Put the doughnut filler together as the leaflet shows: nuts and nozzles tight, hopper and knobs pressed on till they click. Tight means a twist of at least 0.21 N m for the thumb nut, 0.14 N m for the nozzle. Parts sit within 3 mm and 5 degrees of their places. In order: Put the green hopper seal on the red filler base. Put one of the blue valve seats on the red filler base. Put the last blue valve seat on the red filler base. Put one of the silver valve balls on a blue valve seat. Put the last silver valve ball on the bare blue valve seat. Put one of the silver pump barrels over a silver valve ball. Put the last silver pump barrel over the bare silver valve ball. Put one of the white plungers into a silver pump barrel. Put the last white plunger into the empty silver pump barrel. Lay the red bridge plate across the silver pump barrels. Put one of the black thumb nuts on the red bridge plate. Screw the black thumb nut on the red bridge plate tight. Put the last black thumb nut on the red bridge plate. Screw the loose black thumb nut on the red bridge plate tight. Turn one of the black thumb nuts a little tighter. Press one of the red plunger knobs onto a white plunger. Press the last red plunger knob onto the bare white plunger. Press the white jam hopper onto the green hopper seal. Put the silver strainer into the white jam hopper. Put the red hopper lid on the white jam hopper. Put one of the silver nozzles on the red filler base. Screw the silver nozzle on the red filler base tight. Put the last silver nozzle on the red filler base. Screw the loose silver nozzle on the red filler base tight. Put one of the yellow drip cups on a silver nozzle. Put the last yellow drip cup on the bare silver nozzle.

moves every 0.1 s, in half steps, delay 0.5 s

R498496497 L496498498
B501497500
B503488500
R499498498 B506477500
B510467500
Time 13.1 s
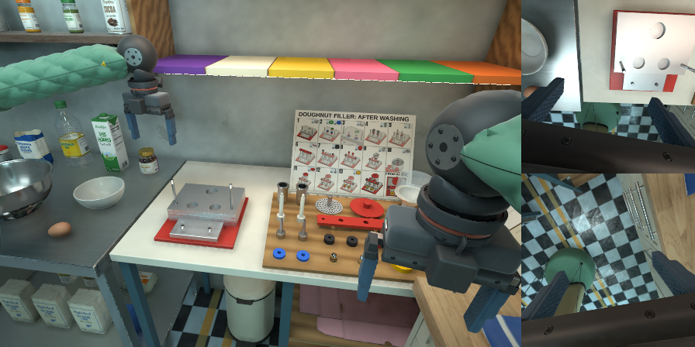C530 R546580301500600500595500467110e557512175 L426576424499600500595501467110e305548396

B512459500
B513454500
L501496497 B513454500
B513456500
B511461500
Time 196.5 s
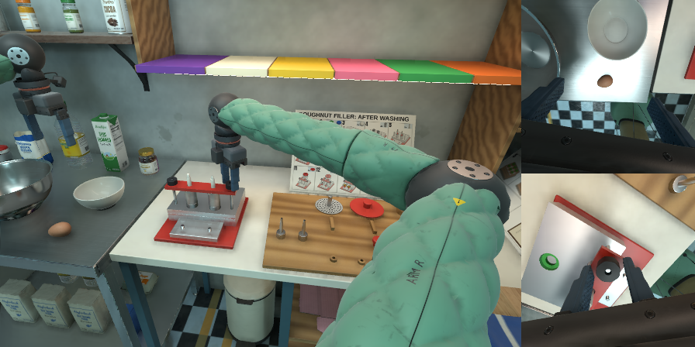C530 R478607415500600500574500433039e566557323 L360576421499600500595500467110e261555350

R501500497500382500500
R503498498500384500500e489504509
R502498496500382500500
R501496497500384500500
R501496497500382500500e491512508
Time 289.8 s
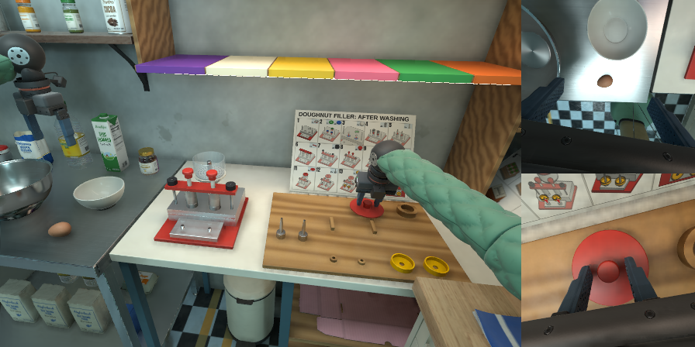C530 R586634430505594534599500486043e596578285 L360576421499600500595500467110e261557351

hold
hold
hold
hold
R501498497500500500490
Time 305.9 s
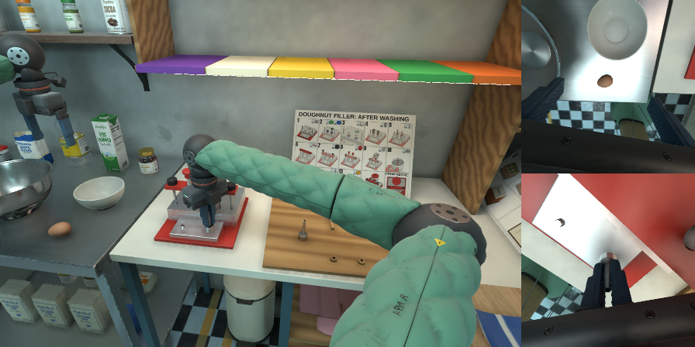C530 R464627398500600499572500569009e566574323 L360576421499600500595500467110e261556351

R503502498500606500500e495514503
R503502498502602499500
R503502498502604499500
R503502498500598500500e492514505
R503502498500564500500
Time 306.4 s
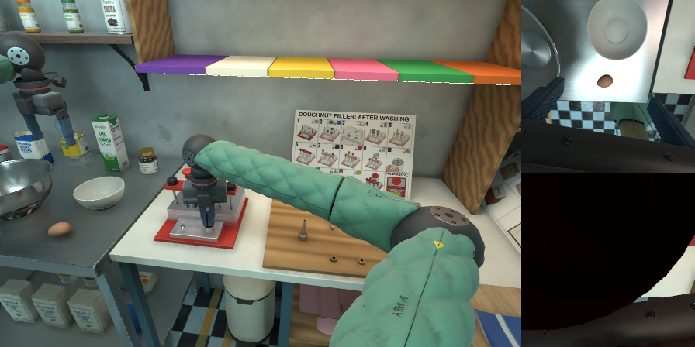C530 R463628398500600500599500490009e565576323 L360576421499600500595500467110e261556351

hold
hold
hold
R503500498500502500514
R503500498500494500508
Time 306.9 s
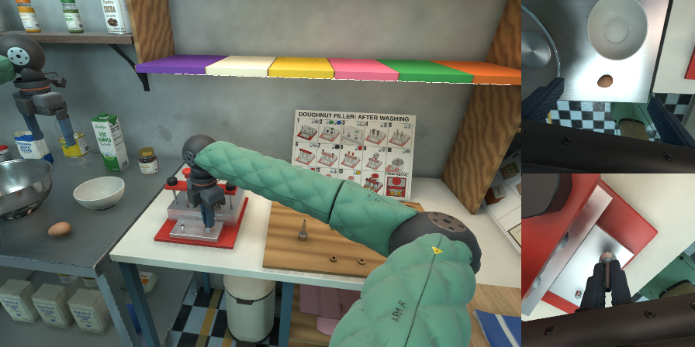C530 R463628398500600500557500418009e565578323 L360576421499600500595500467110e261556351

R503500498502454499500
R503500498500412500500
R501496497500388500500e494494506
R499496496500384500500
R499496496500384500500e494492506
R501496497500382500500
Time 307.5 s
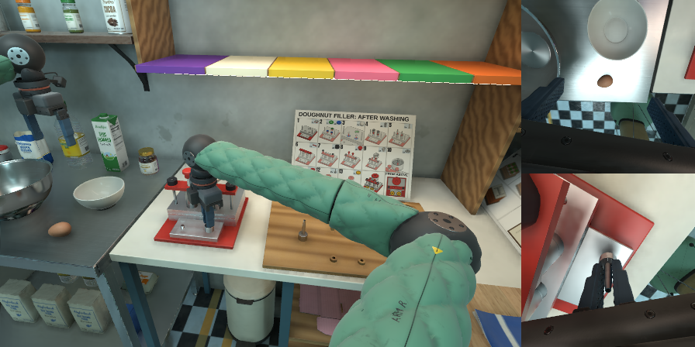C530 R464628398500600500563500422017e565578322 L360576421499600500595500467110e261556351

R502496499500384500500e494492506
R502498499500390500483
R502496499500430500500
R501496497500472500500
hold
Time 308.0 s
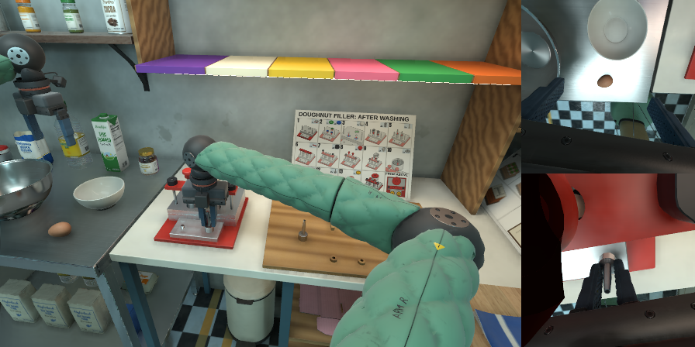C530 R464628398500600500599500511017e566575323 L360576421499600500595500467110e261557351

hold
hold
R503498498500508500500
R503498498500546500500
R503498498500588500500e495510503
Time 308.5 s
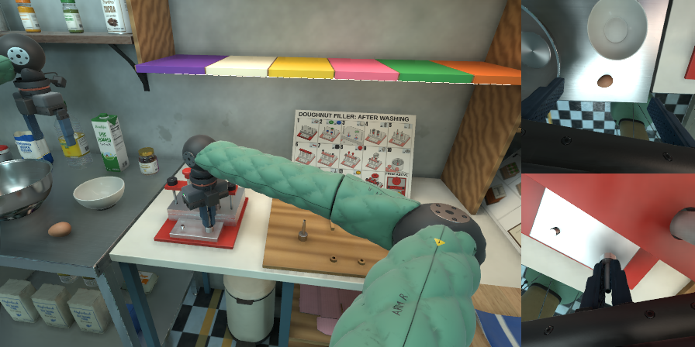C530 R464628398500600500580500560009e566574323 L360576421499600500595500467110e261557351

R503498498502612499500
R503498498502618499500e493512504
R503498498500620500500
R503498498500620500500e493514504
R503498498502620499500
R503498498502612499515
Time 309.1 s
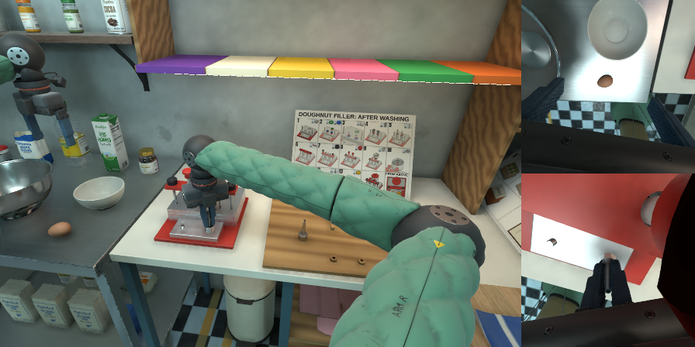C530 R463628398500600500597500525009e566575323 L360576421499600500595500467110e261556351

R503496498500574500508
R503496498500532500500e491500508
hold
hold
hold
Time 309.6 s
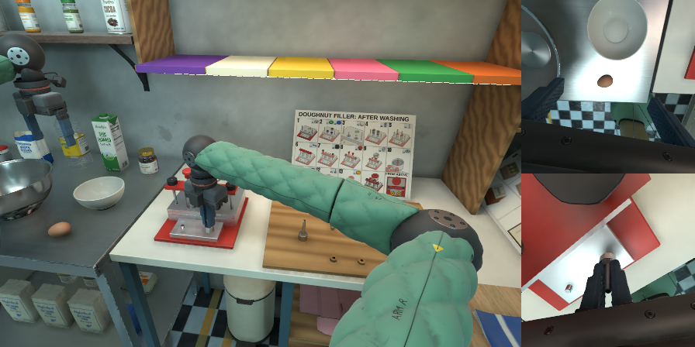C530 R464628398500600500571500429009e565578323 L360576421499600500595500467110e261557351

R501498497500492500500
R501498497500454500500
R501498497500412500500
R501496497500388500500e493492507
R501496497500384500500
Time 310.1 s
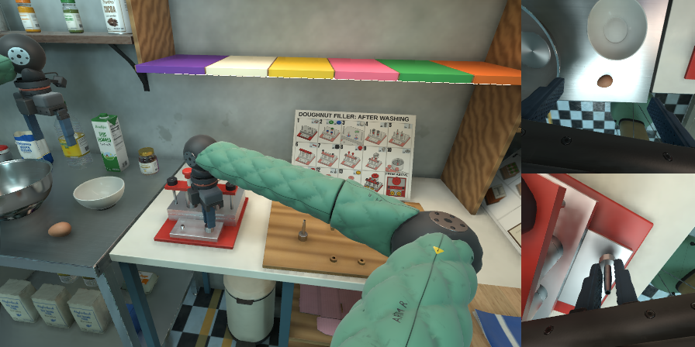C530 R464628398500600500553500415017e565578323 L360576421499600500595500467110e261557351

R502496499501384502500
R501498497501382502500e495500503
R501498497500382500500
R501496497500390500483
R501500497500430500500
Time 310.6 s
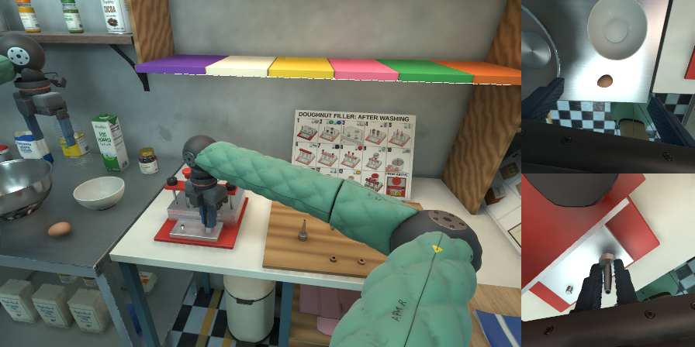C530 R464628398500600500592500461017e565576323 L360576421499600500595500467110e261557351

hold
hold
R502496499500508500500e494498506
R502496499502546499500e494500506
R502498499502588499500
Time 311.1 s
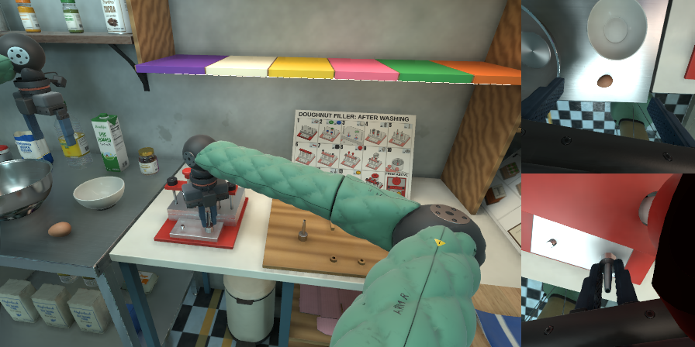C530 R464628398500600500583501556009e565575323 L360576421499600500595500467110e261556351

R502498499500612500500
R502498499500618500500e493512504
R502496499502620499500
R502496499502618499500
R503496498500618500500e492516505
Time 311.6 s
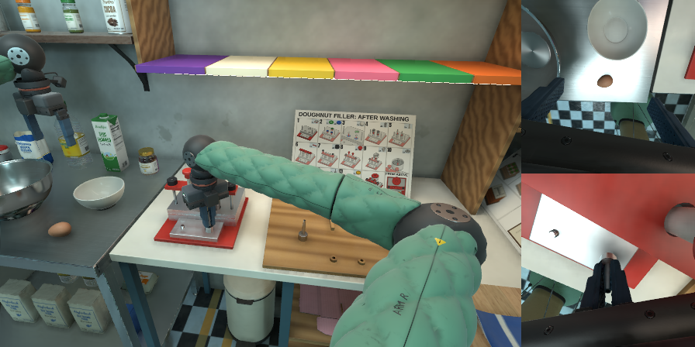C530 R464628398500600500591500542009e565575323 L360576421499600500595500467110e261557351

R503496498500612500500
R503496498502572499500
hold
R503496498500506500500
hold
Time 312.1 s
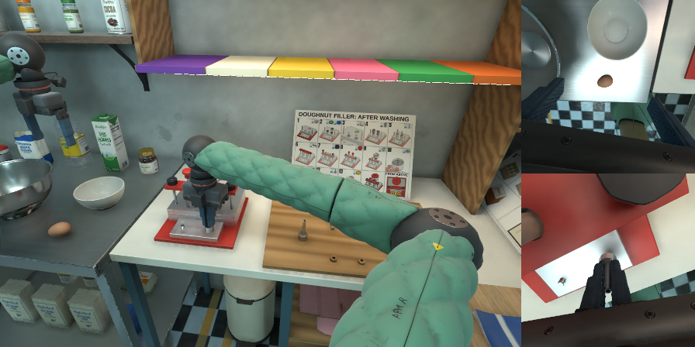C530 R463628398500600500583500444009e565578323 L360576421499600500595500467110e261557351

hold
R503496498502500499514
R503496498502500499508
hold
hold
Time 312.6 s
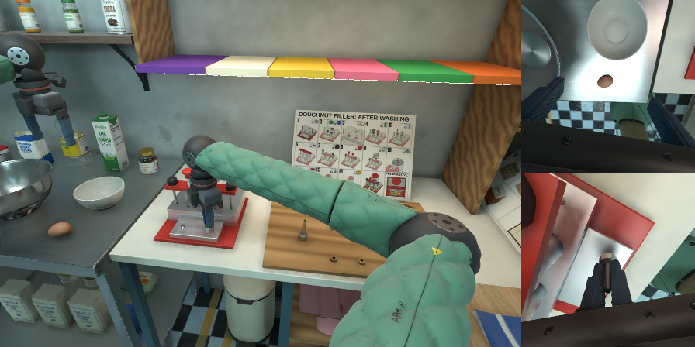C530 R464628398500600500553500415009e565579323 L360576421499600500595500467110e261557351

R501498497500492500500
R499498498500452500500
R499498498500410500500e493494507
R501498497500388500500
R502496496500382500500
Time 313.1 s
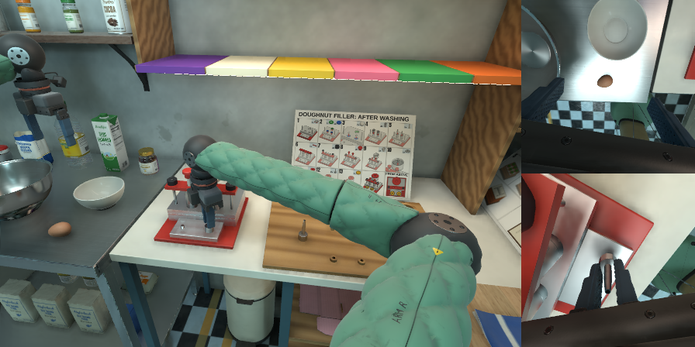C530 R464628398500600500552500415017e565578322 L360576421499600500595501467110e261557351

R502496496500382500500e494492506
R501496497500386500500
R501496497500382500500
R501498497500390500483e491496508
R502498499500428500500
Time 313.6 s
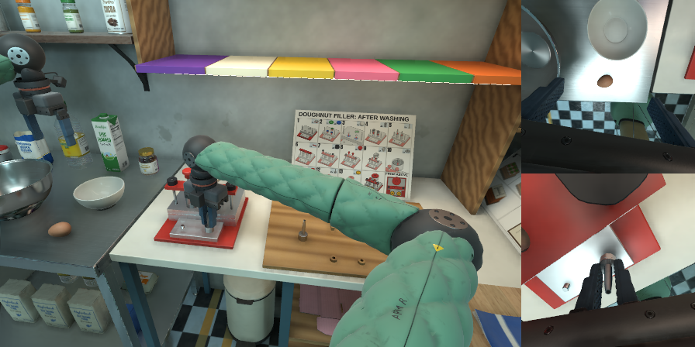C530 R464628398500600500596500472017e565577323 L360576421499600500595500467110e261557351

R502498499500470500500
hold
R502496499500508500500
R502496499500548500500
R503496498500590500500
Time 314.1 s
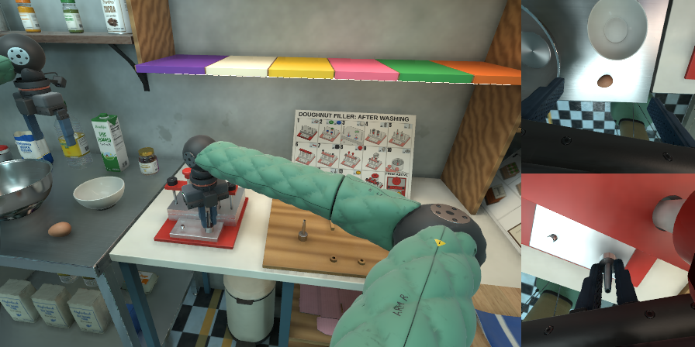C530 R464628398500600500581500558009e566574323 L360576421499600500595500467110e261557351

R503496498500610500500e493512504
R503496498502616499500
R503498498502618499500
R502498499500620500500e492516505
R502498499500622500500
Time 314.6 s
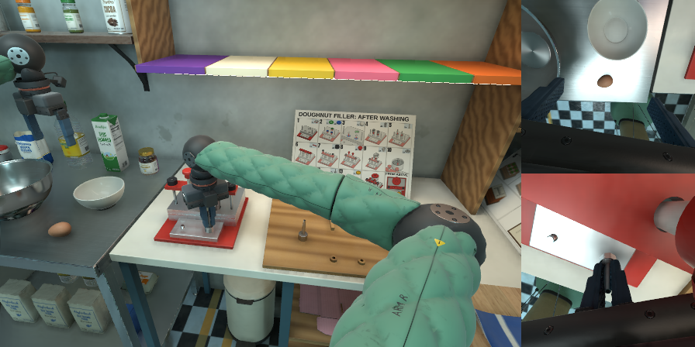C530 R463628398500600500594500533009e566575323 L360576421499600500595500467110e261557351

R503498498500610500515
R503498498500572500508e493510504
hold
R501496497500506500500
R499498496500494500500
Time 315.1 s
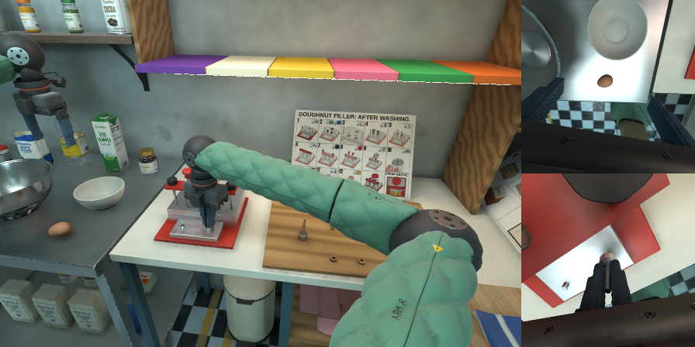C530 R464628398500600500577500436009e565578323 L360576421499600500595500467110e261556351

R501496497500456500500
R501496497500412500500
R502496499500388500500e494494506
R501498497500382500500
R502496499500382500500e496492505
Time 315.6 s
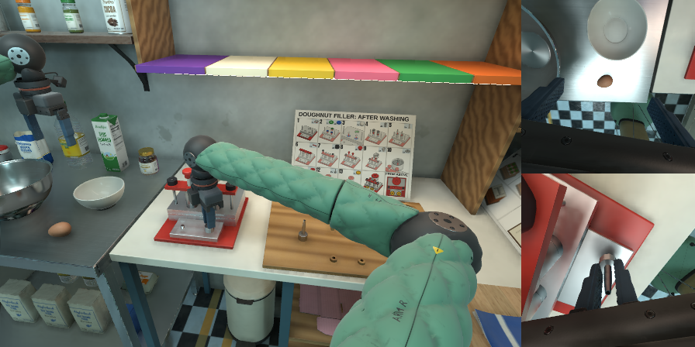C530 R464628398500600500554500416017e565578323 L360576421499600500595501467110e261556351

R501496497501384502500
R501496497501382502500e494490506
R502498496500390500483
R503496498502428499500
R501496497500470500500
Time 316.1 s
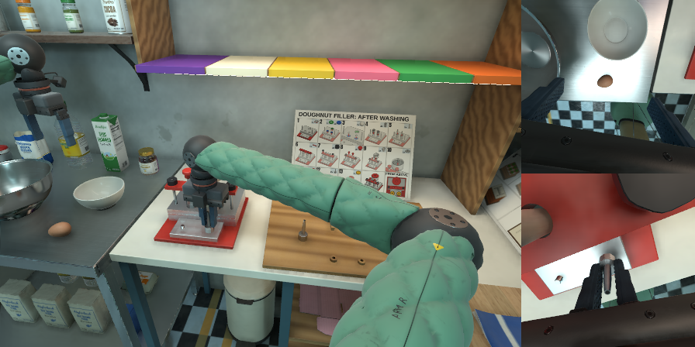C530 R464628398500600500600500491017e565576323 L360576421499600500595500467110e261557351

hold
R502496499500508500500
R502496499500548500500
R502496499500590500500
R502496499500612500500e493514504
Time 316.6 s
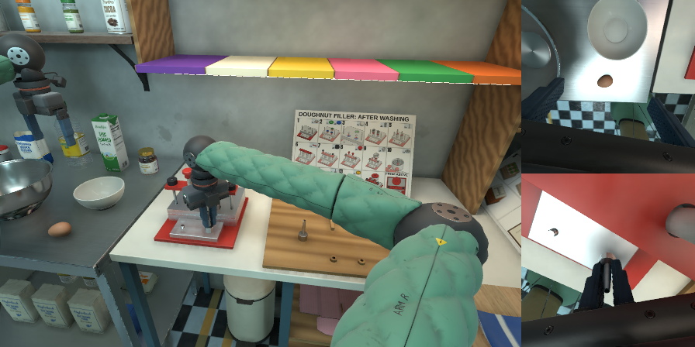C530 R464628398500600500580500560009e566574323 L360576421499600500595500467110e261557351

R502496499500618500500
R502496499500618500500e492512505
R503496501500618500500
R502496499500618500500e492514505
R503496498500614500500
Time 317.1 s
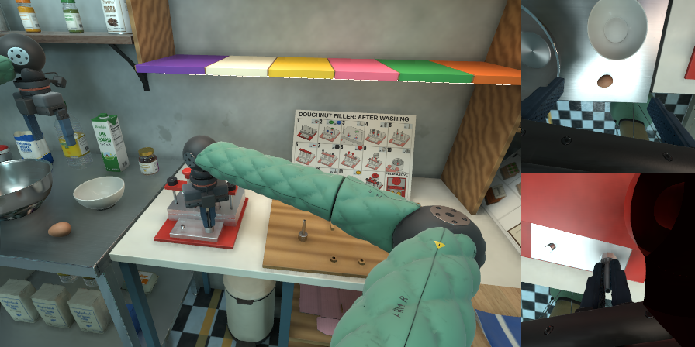C530 R463628398500600500599500513009e566576323 L360576421499600500595500467110e261557351

R503496498500576500500
hold
hold
hold
R501496497500500500500
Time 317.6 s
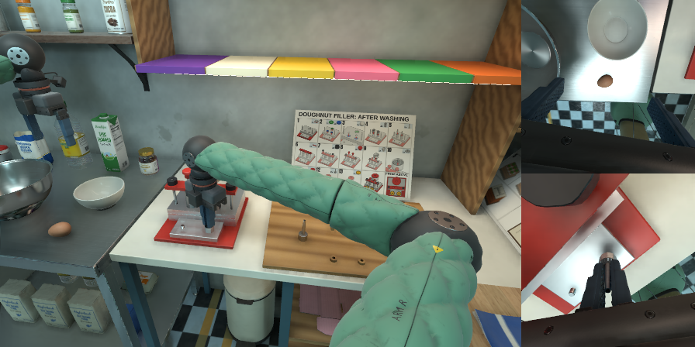C530 R463628398500600500564500423009e565578323 L360576421499600500595500467110e261556351

hold
hold
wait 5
R501496497500500500515
R501496497500500500508
hold
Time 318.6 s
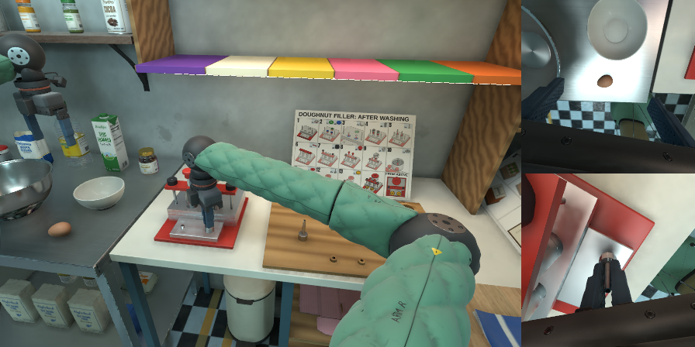C530 R463628398500600500554500416009e565579323 L360576421499600500595500467110e261556351

R501498497
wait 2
R501496497500490500500
R503496498500452500500
R504496499500410500500
R503498498500388500500e494492506
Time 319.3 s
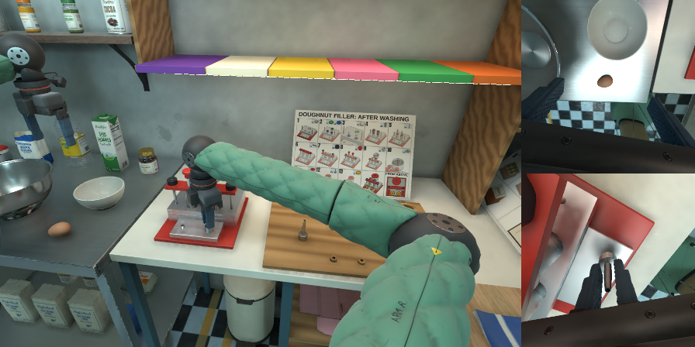C530 R463628398500600500554500416017e565579323 L360576421499600500595500467110e261556351

R501498497500384500500
R501496497500384500500
R501496497500382500500e494492506
R502496499500384500500
R502496499501394502483
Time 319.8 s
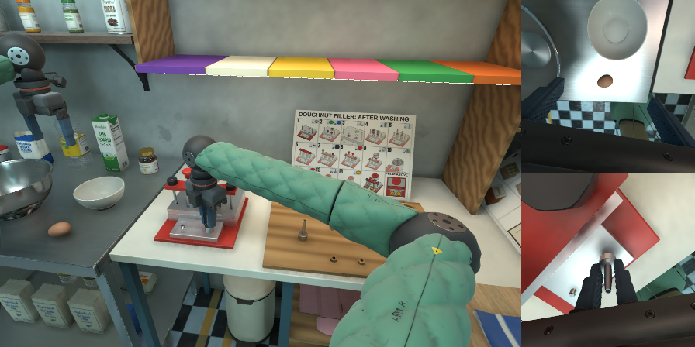C530 R464628398500600500589500454017e565578323 L360576421499600500595500467110e261556351

R501498497501434502500
R502498496500474500500
hold
hold
hold
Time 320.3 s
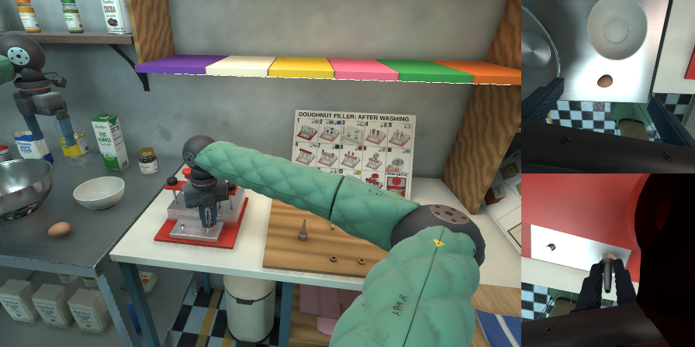C530 R464628398500600500586500550017e565575323 L360576421499600500595500467110e261556351

R503498498500510500500
R502498496500550500500e491500508
R502498496500592500500
R502498496500612500500
R503498498500618500500
R502498496500618500500e488512508
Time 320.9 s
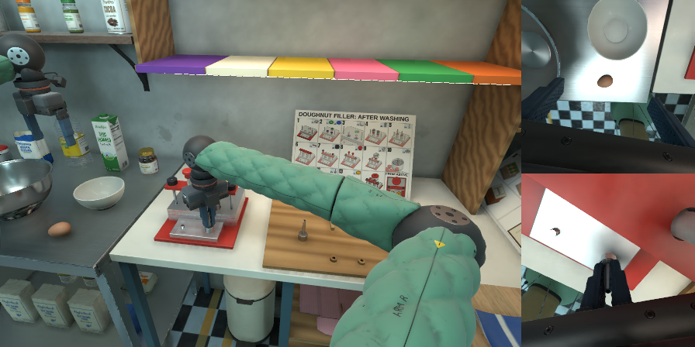C530 R463628398500600500581500558009e566575323 L360576421499600500595500467110e261556351

R502498496500620500500
R502498496500618500500
R502498496500610500514
R502498496500570500508e492512505
hold
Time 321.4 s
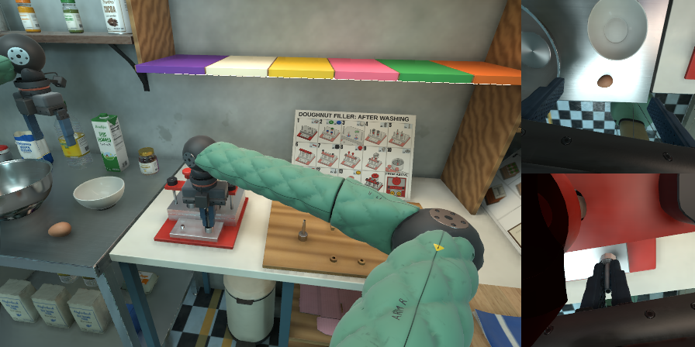C530 R464628398500600500596500471009e566577323 L360576421499600500595500467110e261557351

hold
R501496497500490500500
R500496500500450500500
R500496500500410500500e493496507
R501498497500388500500
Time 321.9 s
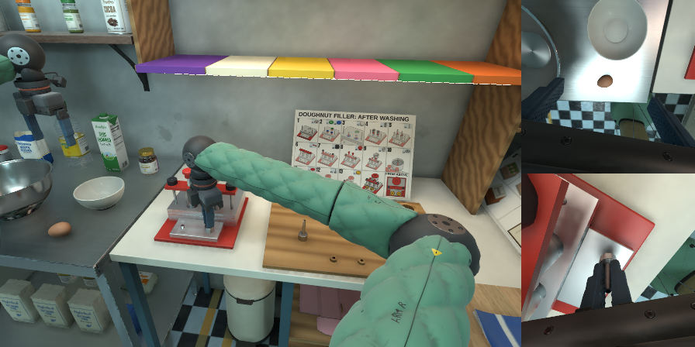C530 R464628398500600500553500415016e565579322 L360576421499600500595500467110e261556351

R501496497500382500500e496492505
R501496497500382500500
R502496499500380500500e494492506
R501498497500382500500
R501496497500396500483
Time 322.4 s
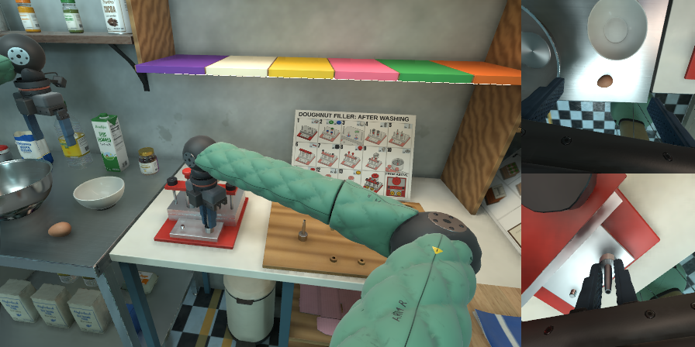C530 R464628398500600500588500453017e565578323 L360576421499600500595500467110e261556351

R501498497500432500500
hold
hold
R502498499500510500500e491498508
R502498499500550500500e491500508
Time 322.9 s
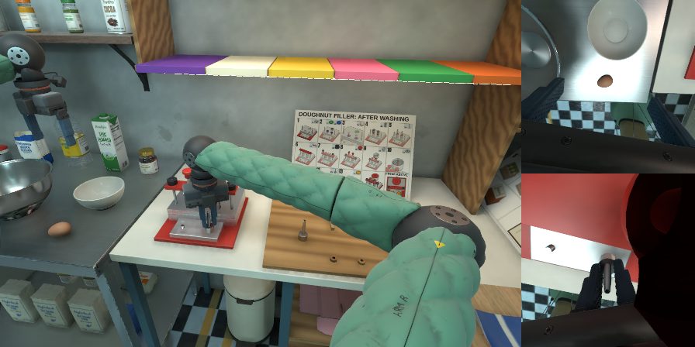C530 R464628398500600500586500551017e566575323 L360576421499600500595500467110e261556351

R503498498500592500500
R503498498500616500500
R503498498500620500500
R502498499500618500500e490514507
R502498499500618500500
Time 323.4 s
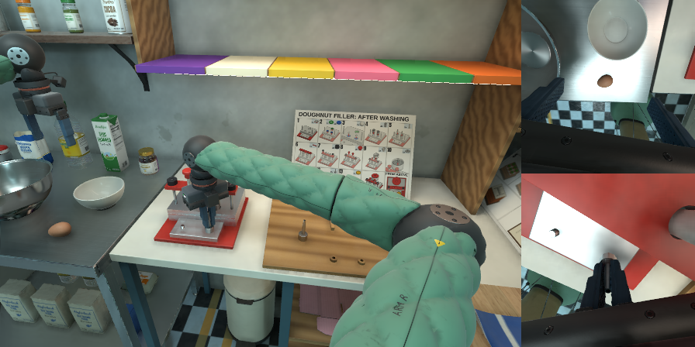C530 R463628398500600500587500549009e566574323 L360576421499600500595500467110e261557351

R502498499500618500500
R502498499500610500500e492514505 L501498497
R503498498500568500500
hold
hold
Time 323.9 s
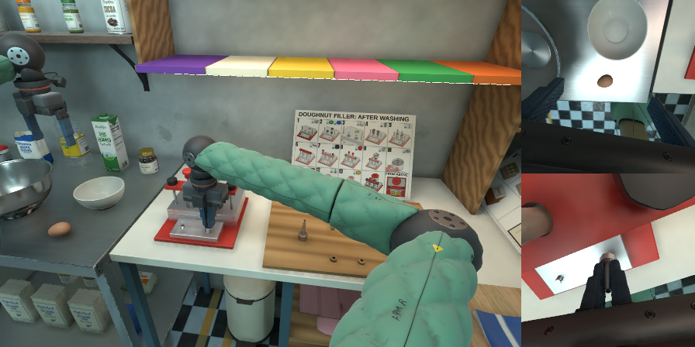C530 R464628398500600500588500452009e565577323 L360576421499600500595500467110e261556351

R502498499500502500514
R502498499500502500508
hold
hold
hold
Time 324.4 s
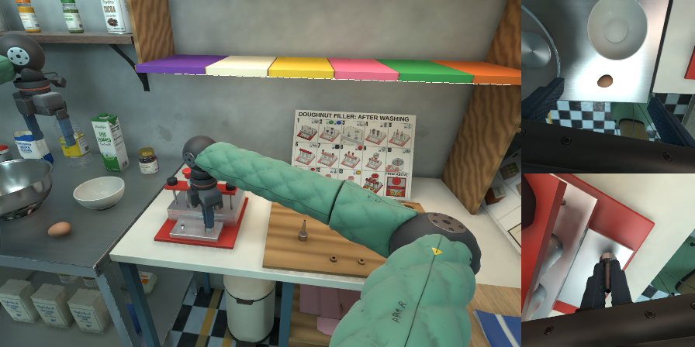C530 R464628398500600500553500415009e565579323 L360576421499600500595500467110e261556351

R499496496500470500500
R502496496500426500500
R502496496500394500500e493492507
R501498497500384500500
R501498497500384500500
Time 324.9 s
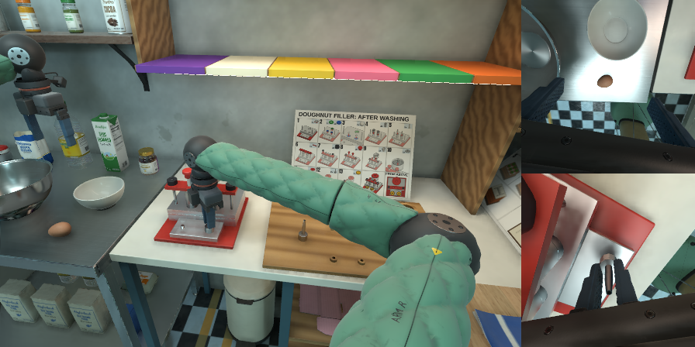C530 R464628399500600500553500415017e565579323 L360576421499600500595500467110e261556351

R501496497501384502500e493494507
R502496499501384502500
R501496497500386500483
R501498497500412500500
R501496497500456500500
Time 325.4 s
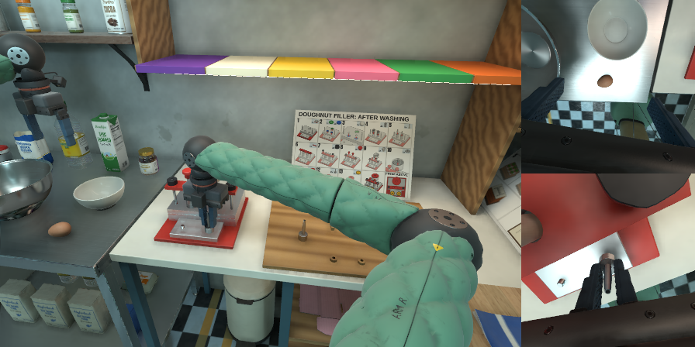C530 R464629398500600500599500483017e565577323 L360576421499600500595500467110e261556351

hold
hold
R503498498500530500500e495502503
R503498498500574500500
R503498498500606500500
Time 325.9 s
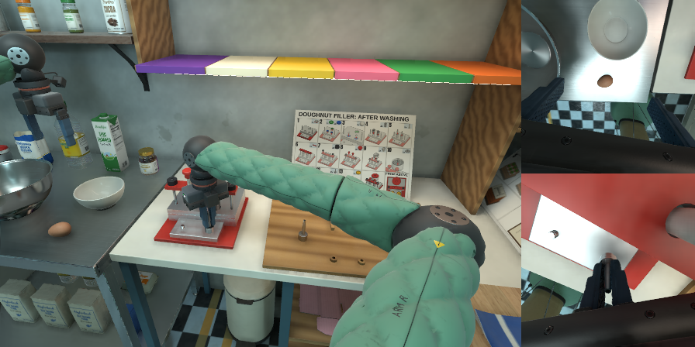C530 R463628398500600500580500560009e565575323 L360576421499600500595500467110e261557351

R503498498500618500500e493516504
R502498499500616500500
R502498499500618500500e489508509
R501498497500618500500
R501498497500618500514
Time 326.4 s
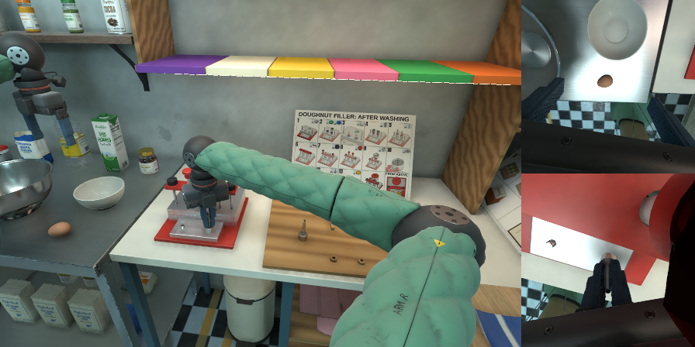C530 R463628398500600500598500521009e565576323 L360576421499600500595500467110e261556351

R502498496500590500508
R502498496500544500500
hold
hold
R500496500500470500500
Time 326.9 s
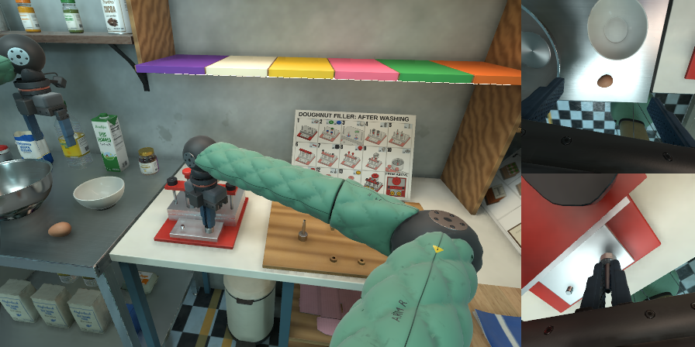C530 R464628398500600500568500427009e565578323 L360576421499600500595500467110e261557351

R500496500500426500500e493492507
R501496497500394500500
R502496496500384500500
R502498496500384500500e494492506
R502498499500384500500
